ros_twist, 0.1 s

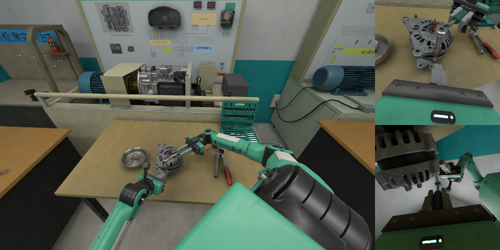R 523 -370 153, 8 100 0, -100 8 1, 21. L 503 -239 97, 32 -75 -57, -92 -39 0, 0. Camera 119 -61 735, 59 -52 -62, -67 -75 0

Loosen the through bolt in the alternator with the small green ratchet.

right_twist: {linear: {x: 0.001, y: -0.003, z: 0.009}, angular: {x: -0.03, y: 0.00, z: -0.04}}
right_gripper: {position: 0.000}
left_twist: {linear: {x: 0.000, y: 0.000, z: 0.000}, angular: {x: 0.00, y: 0.00, z: 0.00}}
left_gripper: {position: 0.000}
